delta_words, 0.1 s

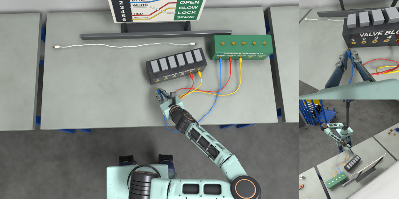R 50 1261 299, -35 69 64, 88 0 48, 14. Base. Camera 1352, 0 98 20, 100 0 0

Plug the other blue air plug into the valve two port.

R right 30 down 5 away 14 cw 9 close 14 B500500500
